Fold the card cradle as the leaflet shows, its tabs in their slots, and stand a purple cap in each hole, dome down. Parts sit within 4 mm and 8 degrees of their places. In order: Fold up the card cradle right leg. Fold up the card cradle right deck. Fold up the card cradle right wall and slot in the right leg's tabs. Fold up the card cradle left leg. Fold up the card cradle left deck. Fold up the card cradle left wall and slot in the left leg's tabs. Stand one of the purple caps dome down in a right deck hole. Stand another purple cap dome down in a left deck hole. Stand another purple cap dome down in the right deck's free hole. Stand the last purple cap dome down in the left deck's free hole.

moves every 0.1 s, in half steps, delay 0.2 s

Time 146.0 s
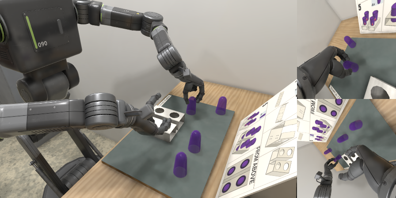C532 R507585371552499586531594482072t515503625i523590625m506590625r490540566l479539560e395560333 L546609425503600502405503470029t515476625i524433626m506431626r491459566l479460559e503546493

Lt501486497i499503499m500506498r499500497l501500497
L500472500t501488497m500506498
L500424500t500487497i499506499m500508498r500500497
L499386496493500505500m500509497r500500497l500500498
L494378492486498512500i500507498l500500498e507446514
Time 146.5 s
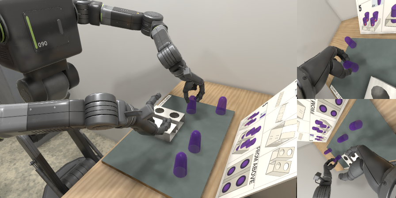C532 R507585371552499586531594482072t515503625i523590625m506590625r490540566l479539560e395560333 L546603425503600501405503469027t516474624i523433625m506432626r490460563l479460556e504543494

L490398485477494523500t501485496m500509497r500500497l500500498
L484432480467492533500i499507498l500499498
L480468478458490538500t501483495m499510496r500499497l500499498
L478488479455490541500l500499498
L475496478455490541500i499507498r500499498l500499498
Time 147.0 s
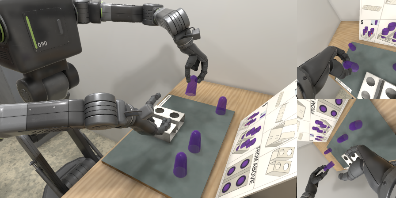C532 R507585371552499586531594482072t515503625i523590625m506590625r490540566l479539560e395560333 L543583420483596478409476467026t515475624i524434625m506433626r490459558l478460553e505536499

L474504477455490541500m500510497r500499499
L473508475454490539500e492536530
L475510478455488541500e490536528
R500498507 L477510477455488541500r500499499
R507498517 L477512477455490541500
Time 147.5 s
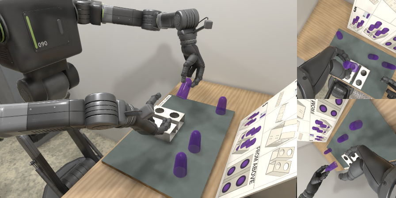C532 R507584372552499586531594482072t515503625i523590625m506590625r490540566l479539560e395559333 L536584412457569442427435477026t515475624i524434625m506433626r490458557l478459551e503545506

R511498526 L475512474454490539500
R515498529 L475510474454490539500
R514498527 L473512472455490541500
R514498527 L472514470455490541500
R511498524 L476512475466492531500
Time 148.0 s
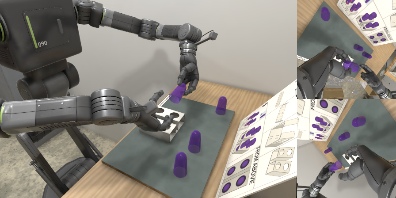C532 R510585377551499586531594482072t515503625i523590625m506590625r490540566l479539560e399560335 L529586405446524419456410503026t515474624i524434625m506433626r490457556l478459551e498558511

R509498523 L486506487481494515500
R506498515
hold
hold
hold
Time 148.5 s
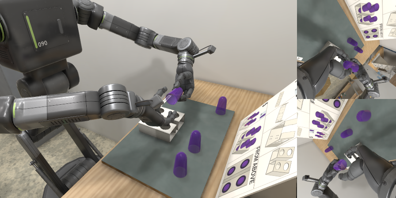C532 R513585382552499586531594482072t515503625i523590625m506590625r490540566l479539560e402560337 L527587401448502415469406516026t515474624i524434625m506433626r490457556l478459551e495565511

hold
hold
R496496498 L496498498
hold
hold
L496496501
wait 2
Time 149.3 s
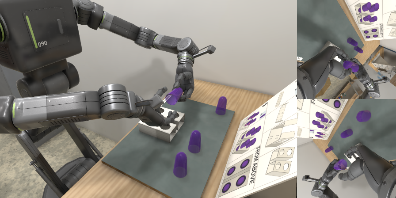C532 R512585381552499586531594482072t515503625i523590625m506590625r490540566l479539560e402560336 L526588401448503415469406516026t515474624i524434625m506433626r490457556l478459551e495565511

R514496524497498502500t500505500i500495500m500494500
R527496542495498506500t500510500i500489500m500489500
R524494539t500511500i500488500m500488500
R510498515497500502500t500510500i500488500m500488500
R498498501t500510500i500488500m500488500 L497498499
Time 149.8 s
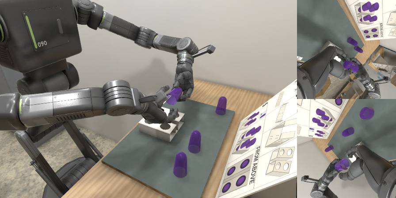C532 R516584387551502586529594481057t515510625i523582625m506582625r490540566l479539560e407558339 L526587401448503415469406516026t515474624i524434625m506433626r490457556l478459551e495565511

Rt500509500i500493500m500495500
Rt500509500i500495500m500495500
Rt500503499i500498499m500497499
Rt501512497i499493498m500492497r500500497l500500498
Rt502521494i499489497m500488496l501500497 Lt500491498i499504499m500505498
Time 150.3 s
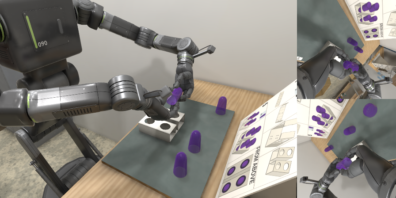C532 R517584387551503586528594480035t515521625i524570626m506571626r490540566l479539560e408558339 L526588401448503415469406516026t515474624i524434625m506433626r490457556l478459551e495565511

Rt502523493i499489497m499489496r500500497 Lt499500500i500501500m500501500
R496498498t502525493i499486497m499486496r500500497l501501497 Lt500501500i500499500m500499500
Rr500500497 Lt500501500i500498500m500498500
Rr500500497l500500498 Lt500501500i500497500m500498500
Rr500500497l500500498 Lt500502500i500497500m500497500
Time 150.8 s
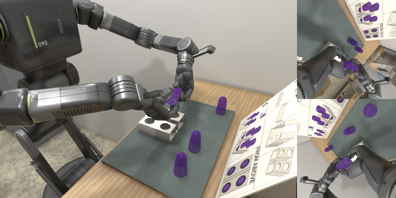C532 R517584387551503586528594480032t515522624i524568625m506569625r490540562l479540556e407558339 L526588401448503415469406516029t515477624i524433625m506431626r490457556l478459551e495565511

Lt500508500i500491500m500491500r500500503l500501503
Rt502524494i498488497m500488496r500501497l500501498 Lt500512500i500487500m500488499r500501504
Lt500509500r500503504l501502506
Rt501523494i498489497l500501498 Lt500505500r500502505
Rt501522494m500489496r499501499 Lr500500504l500500503
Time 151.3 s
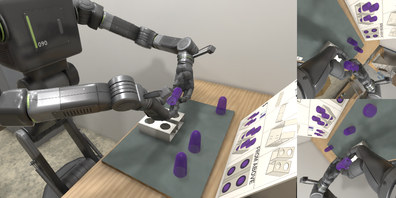C532 R517584387551503586528594480032t515521624i524568625m506568625r490541558l479540553e407558339 L526588401448503415469406516050t515486624i524421625m506420625r490458559l478460554e495565511

Rt501521495i498490497l500501499 Lr500500504l500500502
R496498498r500501499 L506498515l500500502
R492498491 L523500545r500500502
R489494491489496502500 L544500574e501486533
R491490497470488506500t502523494i499489497r500501499 L554498589
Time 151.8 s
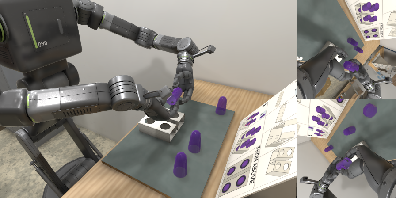C532 R516584387551503586528594480032t515521624i523568625m506568625r490542556l478542551e407558339 L527588403448503415469406516056t515489624i524418625m506418625r490460565l478461559e495565513

R496484501452482509500 L555496591500502500500
R497484502446480510500 L547496582
R495484503446482510500 L533496558
R494486502446482510500 L514498527
R492486503447482512500
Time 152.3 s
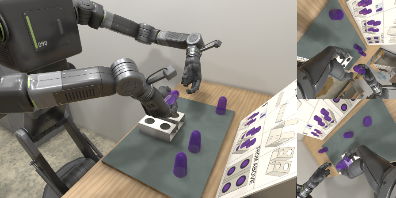C532 R515583387539534586527585454032t515521624i524568625m506568625r490543556l478542551e413544339 L540588424447503415469406516056t515489624i524418625m506418625r490460566l478461559e494562520

R492486503447480512500
R493486505446480510500
R495486506446480510500
R496488508446482510500
R496490508446482510500
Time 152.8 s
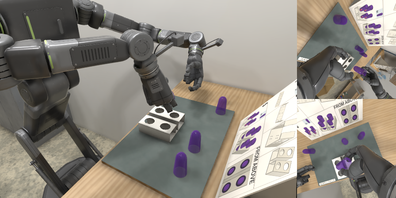C532 R514581388521573565530558425032t515521624i524568625m506568625r490543556l478542551e423530346 L541588425447503415469406516056t515489624i524418625m506418625r490460566l478461559e494562520

R494494509446482510500
R493496507446482510500
R494502509447480512500
R494510509446480513500
R496530508455484509500e531512552
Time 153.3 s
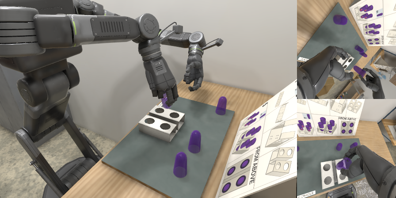C532 R513581390505596527540522411032t515521624i524568625m506568625r490543556l478542551e433520359 L541588425447503415469406516056t515489624i524418625m506418625r490460566l478461559e495562520

R495556503472490505500e519556528
R496558498e507562507
R496534498497500499500e502536503
R497508499e503512505
hold
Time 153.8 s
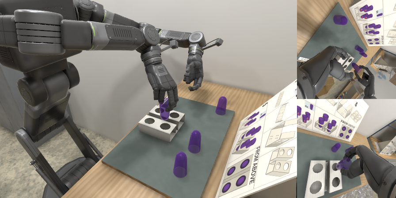C532 R512591390498600501548502412032t515521624i524568625m506568625r490543556l478542551e437528365 L541588425447503415469406516056t515489624i524418625m506418625r490460566l478461559e495562520

hold
hold
hold
R499512498499500498500e502522503
R499528498497500495500e502542503
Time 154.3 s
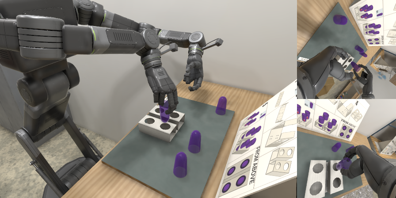C532 R512592391498600500548501412032t515521624i524568625m506568625r490543556l478542551e437528365 L541588426447503415469406516056t515489624i524418625m506418625r490460566l478461559e494562520

R497546499e497564502
R497552499e497568507
R497550499e497564509
R496540501e496554508
R496524501e495540506
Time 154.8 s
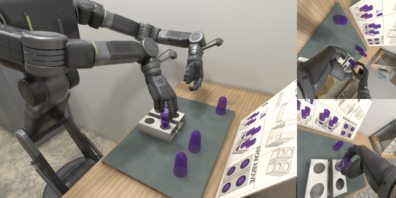C532 R513601391500600499548499412032t515521624i524568625m506568625r490543556l478542551e436542366 L541588425447503415469406516056t515489624i524418625m506418625r490460566l478461559e495562520

R496514498e496526505
Re498514504
hold
hold
hold
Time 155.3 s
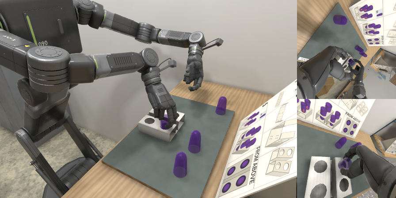C532 R512607391500600499548499412032t515521624i524568625m506568625r490543556l478542551e435548366 L541588425447503415469406516056t515489624i524418625m506418625r490460566l478461559e495562520

Rt501512498i499494499m500494498 Lt500498500i500501500
Rt500501500i500499500m500499500 Lt500493500i500503500m500503500r500500499
Rt500499500i500501500m500501500 Lt500498500i500502500m500502500r500500501
Rt500499500i500502500m500502500 Lt500496500i500502500m500502500r499500500l501500500
Rt500499500i500502500m500502500 Lt500501500r500500501
Rt500498500i500503500m500503500
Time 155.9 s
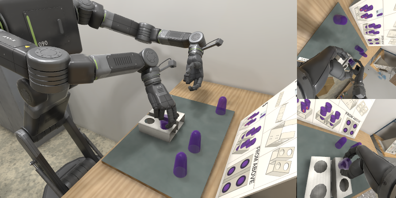C532 R512606391500600499548499412036t515519625i524570625m506570626r490543556l478542551e435548366 L541588425447503415469406516049t515484624i524420625m506420625r490460566l479461559e495562520

Rt500493500i500509500m500509500r500500503l501498502
Rt500495500r500499503l501497503
Rt500498500r500498507l500498505
Rr500499504
Rl500500503
Rr500500502
